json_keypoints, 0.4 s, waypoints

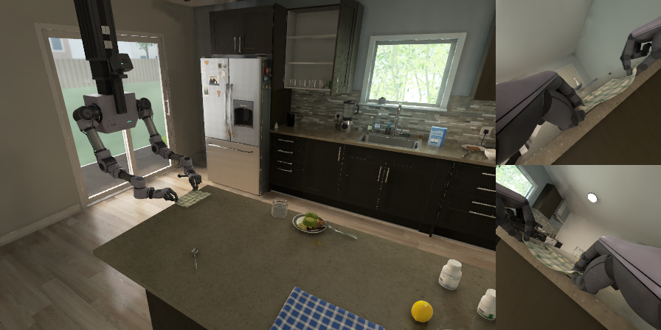R 655 -89 14, 58 41 -70, 64 30 71, 0, tips 15 43 122, 21 54 125, 5 52 124, -12 43 57, -28 40 52. L 656 89 15, 58 -40 -71, -64 31 -70, 0, tips 15 -40 122, 21 -52 125, 5 -51 124, -12 -43 56, -28 -40 51. Base. Camera 1836 -1110 852, -49 79 -37, 85 53 0
{"right": {"points": [584.4, -137.9, 98.6, 648.1, -91.8, 7.4, 661.0, -85.9, 21.6], "thumb": [15.3, 42.5, 122.3], "index": [21.0, 54.0, 125.0], "middle": [5.0, 51.6, 123.8], "ring": [-11.8, 43.1, 56.8], "little": [-27.7, 40.2, 51.6]}, "left": {"points": [585.6, 137.3, 99.8, 649.2, 92.1, 8.1, 662.0, 86.0, 22.2], "thumb": [15.2, -40.5, 122.4], "index": [20.9, -52.3, 125.1], "middle": [5.0, -50.5, 123.5], "ring": [-11.8, -42.9, 56.2], "little": [-27.8, -40.4, 51.4]}, "base": [0.0, 0.0, 0.000]}

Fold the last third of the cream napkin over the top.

{"right": {"points": [584.2, -138.0, 98.4, 647.8, -91.9, 7.1, 660.8, -86.0, 21.4], "thumb": [17.3, 57.6, 116.5], "index": [20.0, 45.0, 120.9], "middle": [5.0, 44.6, 120.8], "ring": [-11.7, 42.6, 56.1], "little": [-27.5, 40.3, 51.7]}, "left": {"points": [585.9, 137.1, 99.8, 649.5, 91.9, 8.1, 662.3, 85.8, 22.2], "thumb": [16.2, -48.5, 120.4], "index": [20.0, -46.4, 123.0], "middle": [5.0, -48.8, 122.4], "ring": [-11.6, -42.5, 56.9], "little": [-27.8, -40.3, 50.4]}, "base": [-0.2, 0.0, -0.001]}
